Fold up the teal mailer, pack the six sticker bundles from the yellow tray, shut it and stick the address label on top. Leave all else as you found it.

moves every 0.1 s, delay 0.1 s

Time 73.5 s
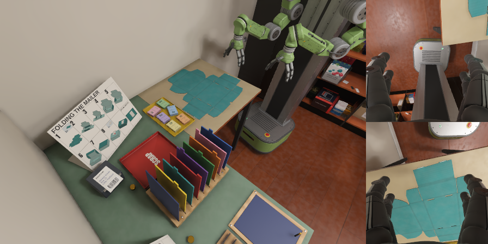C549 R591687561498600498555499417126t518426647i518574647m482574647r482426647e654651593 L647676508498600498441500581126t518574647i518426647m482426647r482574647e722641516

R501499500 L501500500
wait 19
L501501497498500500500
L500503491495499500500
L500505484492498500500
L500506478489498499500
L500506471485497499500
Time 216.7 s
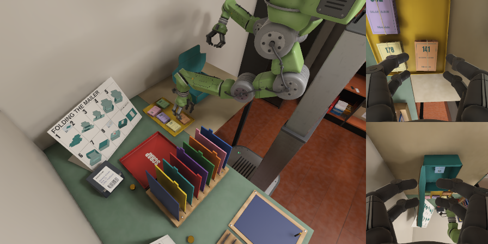C549 R552666566464585461571497429028t519478630i518522631m482522630r482478631e613615524 L499705452499600503574499567064t519540646i518460646m482460646r482540646e565627409

hold
L501499499
hold
hold
L501500500
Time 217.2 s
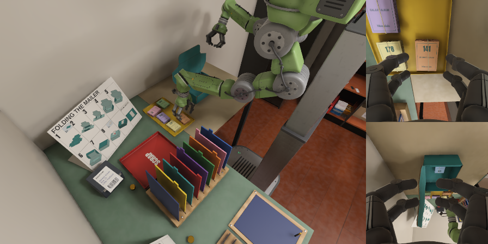C549 R552666566465585461571497429028t519478630i518522631m482522630r482478631e613615524 L499705451498600502574500567064t519540646i518460646m482460646r482540646e565627409

hold
hold
hold
L501510499
L501521499500501501500
L500522499
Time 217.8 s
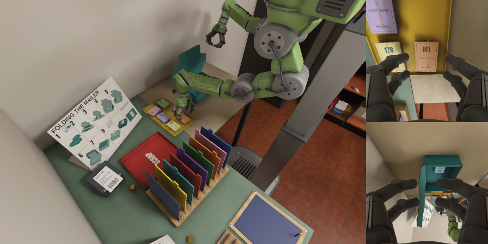C549 R552666566465585461571497429028t519478630i518522631m482522630r482478631e613615524 L500708452498600502575500567064t519540646i518460646m482460646r482540646e565629410

L500518499
L500510499
L501503499
hold
hold
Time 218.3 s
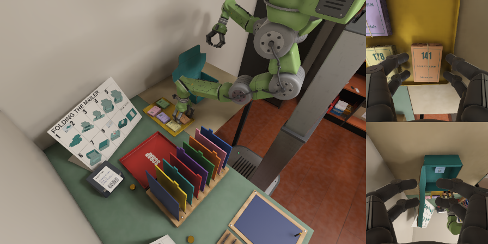C549 R552666567465585461571497429028t519478630i518522631m482522630r482478631e613615524 L499715452498600502575500566064t519540646i518460646m482460646r482540646e564630410

L500499499t500497500i500503500m500503500r500497500
Lt500492500i500508500m500509500r500492500
Lt500495500i500504500m500504500r500496500
L500497499t500496500i500507500m500507500r500493500
L501485499i500502500m500502500r500498500
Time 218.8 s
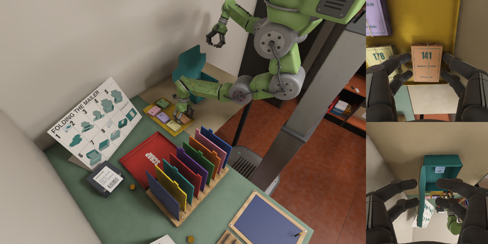C549 R552666566465585461571497429028t519478630i518522631m482522630r482478631e613615524 L499715452498600502575500566053t519534646i518465646m482465646r482535646e564630410

L501471500t500496500i500505500m500505500r500495500
L500456505500504500500t500496500i500504500m500505500r500495500
L497449514500510499500t500496500i500504500e496487504
L493462533500522499500t500495499i500508499m500507499r500492499e483492516
Re499499501 L490482551500533499500t500499500i500501500m500501500r500499500e472498528
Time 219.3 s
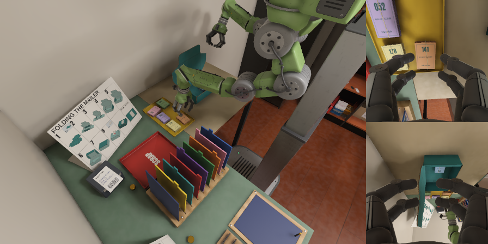C549 R552666566465585461571497429028t519478630i518522631m482522630r482478631e613615524 L499697455497600503580500561043t519530646i518471646m482471646r482529646e565625410

L492494558499538499500t500497500i500505499m500505499r500495499
L497497558500539500500t500501501i500498501m500498501r500502501
L509498557501540500500
L522499555501540500500
L536499552501539500500
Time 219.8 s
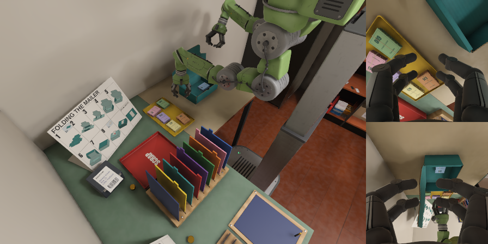C549 R551666567465585461571497429028t519478630i518522631m482522630r482478631e613615524 L499693485500600502600500496038t519528647i518473647m482473647r482527647e553624426

L545500550501538500500
L543509544501534500500
L535520536501528500500
L520534521501517500500
L506543506
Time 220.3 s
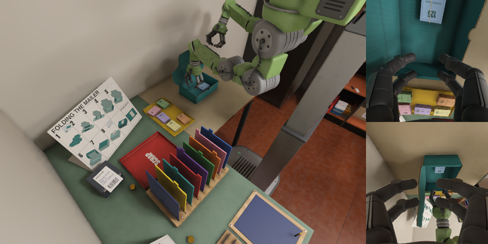C549 R552666567464585461571497429028t519478630i518522631m482522630r482478631e613615524 L523699511501600501574500432040t519528647i518472647m482472647r482527647e555625442

L500539498
L500529496
L500515497
hold
hold
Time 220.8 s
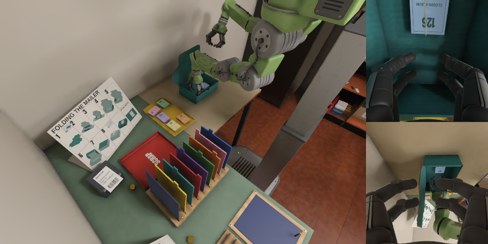C549 R552666567465585461571497429028t519478630i518522631m482522630r482478631e613615524 L523714512502600502572500431040t519528647i518472647m482472647r482528647e554629444

hold
L500487499t500502500i500497500m500498500r500503500
L499472499t500508500i500492500m500492500r500508500
L498456497500499500500t500512500i500488500m500488500r500512500
L495449491500496499500t500509500
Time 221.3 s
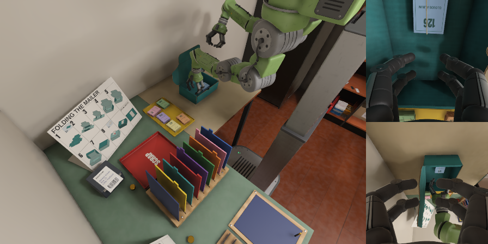C549 R552666567465585461571497429028t519478630i518522631m482522630r482478631e613615524 L523708512501600503572501431045t519531647i518470647m482470647r482530647e555627443

L479462473500485499500
L462482455499473500500e491498477
L453494445499467499500e490502476
L453499442499466499500e490502477
L463502443499465500500
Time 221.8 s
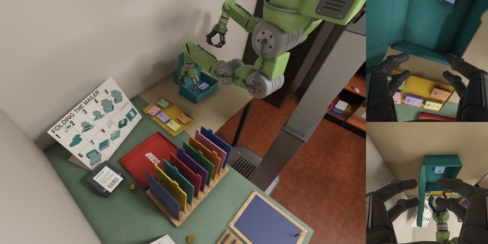C549 R552666567464585461571497429028t519478630i518522631m482522630r482478631e613615524 L508692496501600504592501460063t519540647i518460647m482460647r482540647e553624431

L475504445499463500500
L490506448499463500500
L503508451499463501500
L513510453499463501500
L517512456500465500500
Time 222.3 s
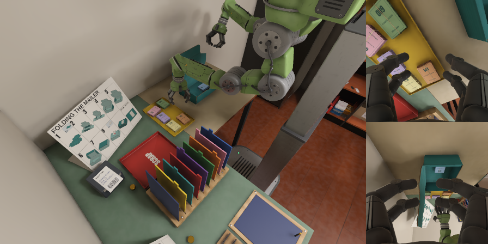C549 R552666566465585461571497429028t519478630i518522631m482522630r482478631e613614524 L495695468499600504596500527064t519540647i518460647m482460647r482540647e557625417

L515520466500473500500
L510525477499482500500
L504517489499491500500
L502506496
hold
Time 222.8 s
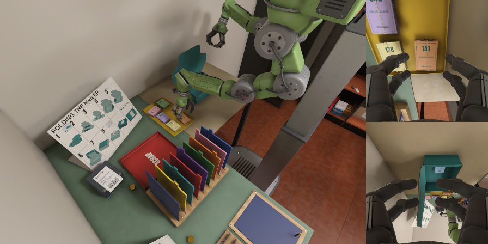C549 R552666566465585461571497429028t519478630i518522631m482522630r482478631e613614524 L500704452498600503575500566064t519540647i518460647m482460647r482540647e566628409

L501499499
L501500499
L500510500
L499520500500501500500
L499523500
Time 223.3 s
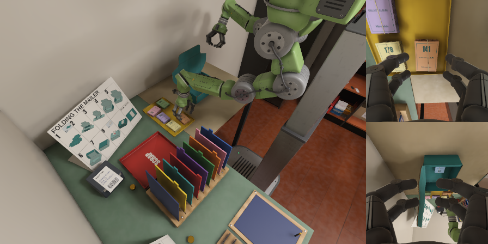C549 R552666566464585461571497429028t519478630i518522631m482522630r482478631e613614524 L500706452498600502575500566064t519540647i518460647m482460647r482540647e566628409

L499519500
L500510500
hold
hold
hold
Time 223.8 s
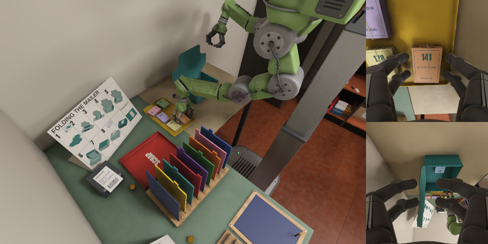C549 R552666567465585461571497429028t519478630i518522631m482522630r482478631e613614524 L499715452498600502576500565064t519540647i518460647m482460647r482540647e564631410

hold
L500500499t500494500i500506500m500506500r500494500
Lt500489500i500511500m500511500r500489500
Lt500497499i500505499m500505499r500495499
Lt500492499i500512498m500512498r500488498
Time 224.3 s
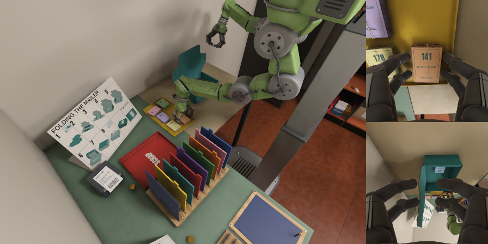C549 R552666566465585461571497429028t519478630i518522631m482522630r482478631e613614524 L499715452498600502576500565053t519534647i518465647m482465647r482535647e564631410

Lt500487497i500518496m500518496r500482496
Lt500485497i500521495m500521495r500479495
L500492500
L499479500
L498464504500502500500
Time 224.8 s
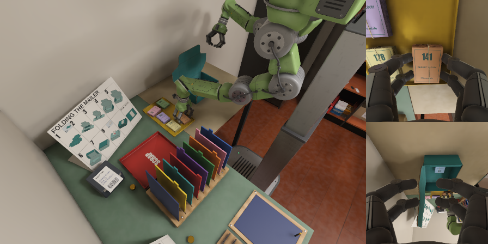C549 R552666566465585461571497429028t519478630i518522631m482522630r482478631e613614524 L499713452498600502576500565047t519531647i518469646m482469646r482532646e564631410

L496450510500506499500
L496455511500506499500
L498477506
hold
hold
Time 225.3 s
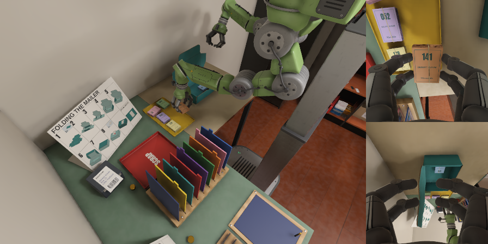C549 R552666566465585461571497429028t519478630i518522631m482522630r482478631e613614524 L498694456498600503580500560047t519531647i518469646m482469646r482532646e564624411

hold
L497496523500517500500
L493494548500534500500
L495495557500539500500
L501497556500539500500
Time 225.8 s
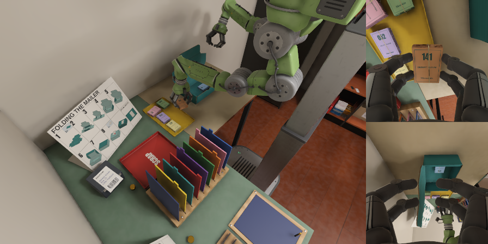C549 R552666566464585461571497429028t519478630i518522631m482522630r482478631e613614524 L497693467499600502592500538047t519531647i518469646m482469646r482532646e558624416

L512498555501539500500
Re499498501 L523498553501539500500e496503527
L536498551501539500500
L544500549501538500500
L541508545501534500500
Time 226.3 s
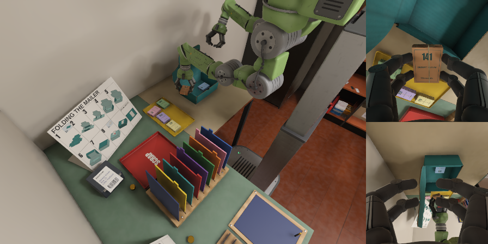C549 R552666567465585461571497429028t519478630i518522631m482522630r482478631e613614524 L508693497501600502594499466047t519531647i518469646m482469646r482532646e553624433

L533520536501528500500
L518534521502516499500
L505544506
L499539498501500500500
L499528496
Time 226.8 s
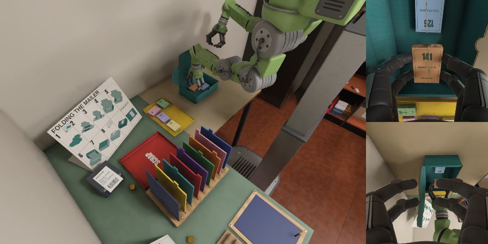C549 R552666567465585461571497429028t519478630i518522631m482522630r482478631e613614524 L523706512503600501572499430047t519531647i518469646m482469646r482532646e554627444

L500514497
hold
hold
hold
hold
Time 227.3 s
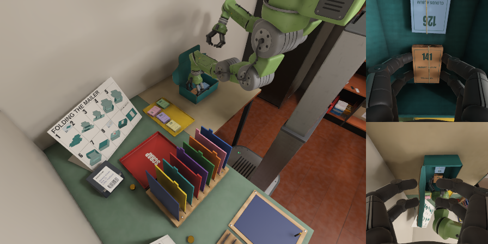C549 R552666567464585461571497429028t519478630i518522631m482522630r482478631e613614524 L523714511502600502572500431047t519531647i518469646m482469646r482532646e554629444

hold
hold
L500500498
hold
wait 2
L500499499t500493498i500510498m500510498r500490498
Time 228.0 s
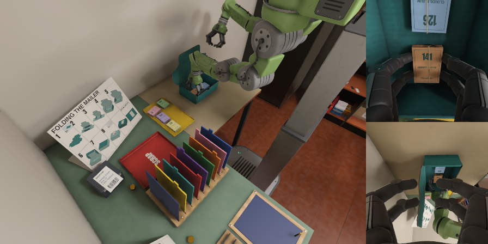C549 R552666567465585461571497429028t519478630i518522631m482522630r482478631e613614524 L523714511502600502572500431047t519532647i518469646m482469646r482532646e554629444

Lt500499500i500501500m500501500r500499500
Lt500501500i500499500m500499500r500501500
Lt500502500i500499500m500499500r500501500
Lt500502500i500498500m500498500r500502500
Lt500502500i500498500m500498500r500502500
Lt500506500i500494500m500493500r500507500
Lm500494500r500506500
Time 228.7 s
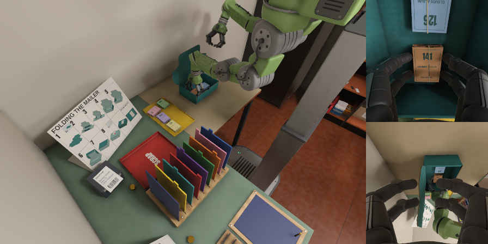C549 R552666567465585461571497429028t519478630i518522631m482522630r482478631e613614524 L522714511502600502572500431054t519535647i518465646m482466646r482535647e554629444

Lr500504500
Li500498500
L500492499
L500480498
L500464497
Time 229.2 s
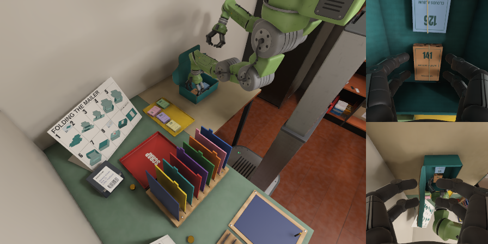C549 R552666567465585461571497429028t519478630i518522631m482522630r482478631e613614524 L522712512502600502572500431063t519540647i518461647m482461646r482540647e554629444

L499449496500498500500
L488453483500490500500
L470474463500477499500
L457490448499468499500
L452497443499466499500
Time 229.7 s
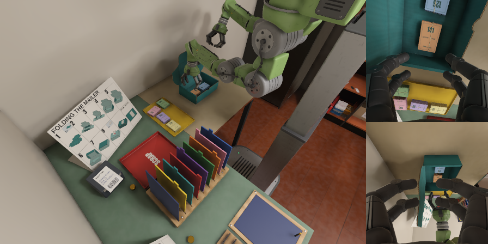C549 R552666567464585461571497429028t519478630i518522631m482522630r482478631e613614524 L513693501501600504586501450064t519540647i518461647m482460646r482540647e555624436

L452501443499465500500
L455503446499463500500
L459504449499462500500
L462506452499463501500
L464509455499463501500
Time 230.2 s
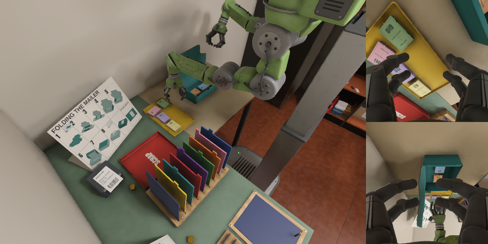C549 R552666566465585461571497429028t519478630i518522631m482522630r482478631e613614524 L484694471500600503597499523064t519540647i518461647m482460646r482540647e547623423

L465510458500463501500
L471516464500467501500
L479523473499476501500
L489521484499486501500
L496510494
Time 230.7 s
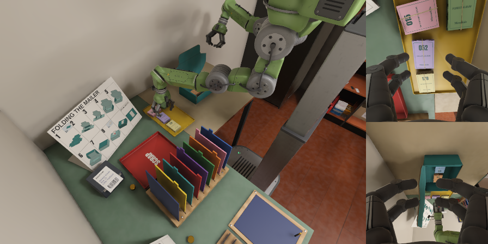C549 R552666566465585461571497429028t519478630i518522631m482522630r482478631e613614524 L469703454499600502575499567064t519540647i518461647m482460646r482540647e540623420

L500502499500499501500
hold
hold
L501499499
L500501499
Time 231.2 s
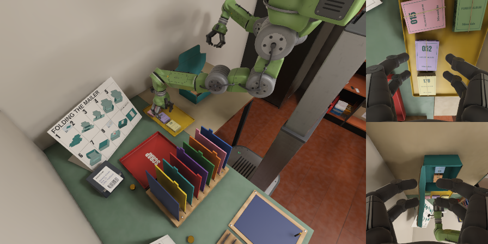C549 R552666566465585461571497429028t519478630i518522631m482522630r482478631e613614524 L469704454498600502573500569064t519540647i518461647m482460646r482540647e539624420

L500511500
L500520501
L500522501
L500519500
L500510499
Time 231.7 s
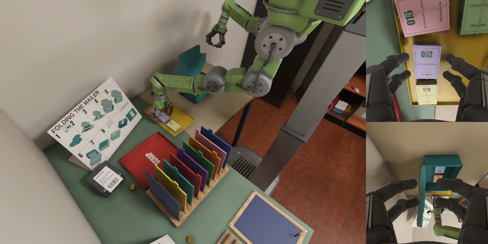C549 R552666566465585461571497429028t519478630i518522631m482522630r482478631e613614524 L468713454498600502573500568064t519540647i518461647m482460646r482540647e537626421

L501502500
hold
L501499499
Lt500497500i500503500m500503500r500497500
Lt500492500i500508500m500508500r500492500
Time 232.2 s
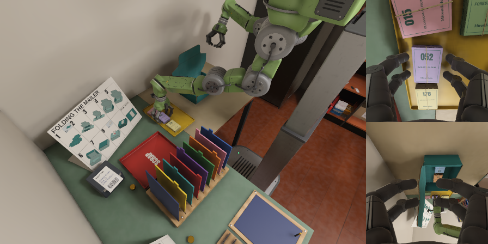C549 R552666566465585461571497429028t519478630i518522631m482522630r482478631e613614524 L468715454498600502573500568064t519540647i518461647m482460646r482540647e536627421

Lt500498500i500502500m500502500r500498500
Lt500495499i500508499m500508499r500492499
Lt500498500i500502500m500502500r500498500
Lt500495500i500505500m500505500r500495500
Lt500499500i500502500m500502500r500498500
Lt500494499i500510498m500510498r500490498
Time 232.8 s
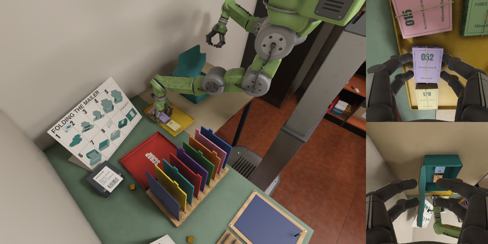C549 R552666566465585461571497429028t519478630i518522631m482522630r482478631e613614524 L468715454498600502573500568049t519533646i518468646m482468646r482533647e536627421

Lt500489498i500518496m500518496r500482496
Lt500486497i500521495m500521495r500479495
L501497500
L501488500i500519495m500519495
Re499498501 L501475500e504498498
L502460501500501500500
L504453502500503499500
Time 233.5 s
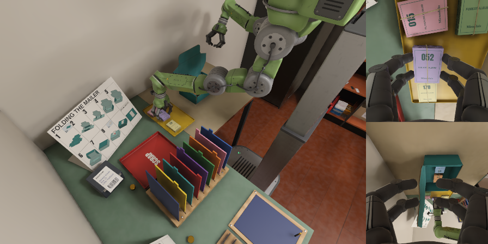C549 R552666567465585461571497429028t519478630i518522631m482522630r482478631e613614524 L468707454498600502573500568047t519532647i518469646m482469646r482532646e538626420

L503467501
L502488500
hold
hold
hold
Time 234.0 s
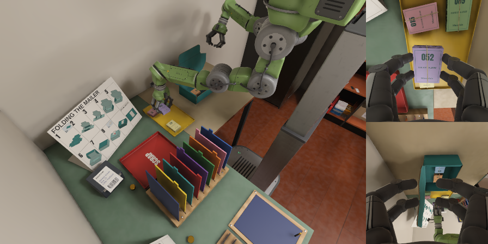C549 R552666566465585461571497429028t519478630i518522631m482522630r482478631e613614524 L469696455498600503575500567047t519532647i518469646m482469646r482532646e540623420

hold
hold
L503499499
hold
hold
hold
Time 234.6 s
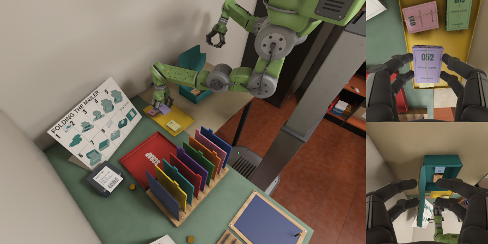C549 R552666566465585461571497429028t519478630i518522631m482522630r482478631e613614524 L469696455499600502575499567047t519532647i518469646m482469646r482532646e540623420

L516492518500514500500
L533486538500528500500
L541489547500534501500
L542496549500535500500
L543499550500534499500
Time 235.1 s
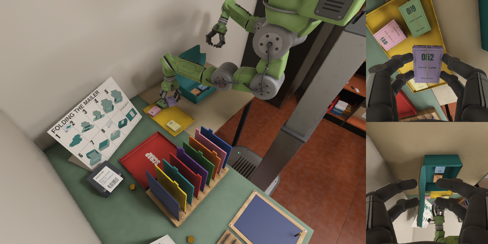C549 R552666566465585461571497429028t519478630i518522631m482522630r482478631e613614524 L484693472499600502595501532047t519532647i518469646m482469646r482532646e546622423

L543500550501533499500
L544501549501530499500
L545500549501527499500
L546499548501525500500
L546498548501524500500
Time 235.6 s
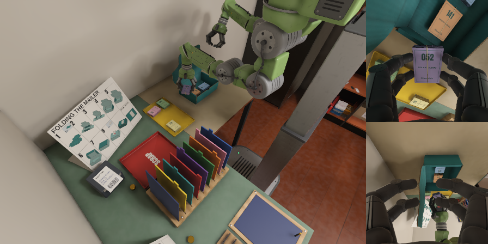C549 R552666567465585461571497429028t519478630i518522631m482522630r482478631e613614524 L510693499501600502597500475047t519532647i518469646m482469646r482532646e553623432

L546499548500523499500
L545499548501523499500
L543502546501522499500
L538509540501520499500
L524523524501512500500
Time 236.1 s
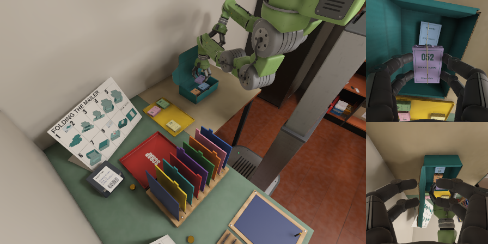C549 R552666567465585461571497429028t519478630i518522631m482522630r482478631e613614524 L535694524502600501577499436047t519532647i518469646m482469646r482532646e558620449

L510535508501505500500
L502533500
L499524498
L498512497
hold
